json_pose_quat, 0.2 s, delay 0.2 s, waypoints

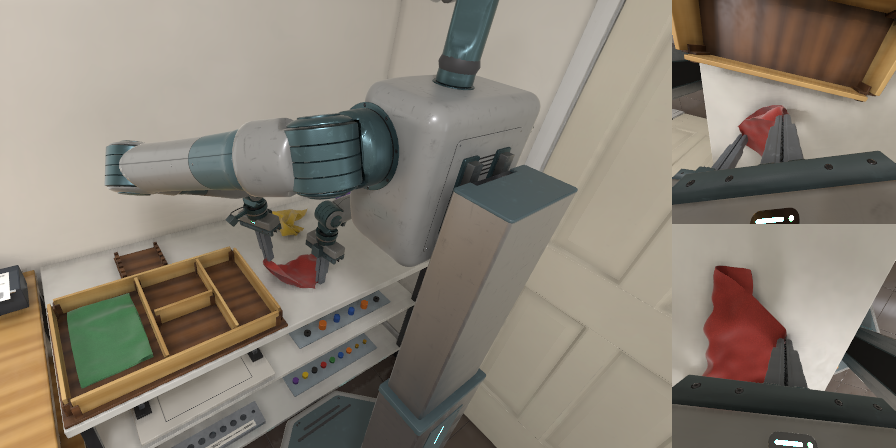R 383 -50 4, 0 0 -100, -99 -17 0, 2. L 490 89 82, -9 -19 -98, 93 32 -15, 2. Base. Camera -319 550 855, 62 -56 -56, -60 -79 12
{"right": {"position": [0.383, -0.050, 0.004], "rotation": [0.002, -0.763, 0.646, 0.001], "gripper": 0.002}, "left": {"position": [0.490, 0.089, 0.082], "rotation": [0.018, 0.572, 0.813, -0.106], "gripper": 0.002}, "base": [0.000, 0.000, 0.000]}

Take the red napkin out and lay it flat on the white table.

{"right": {"position": [0.383, -0.051, 0.009], "rotation": [0.000, -0.766, 0.643, 0.005], "gripper": 0.000}, "left": {"gripper": 0.001}, "base": [0.000, 0.000, -0.001]}
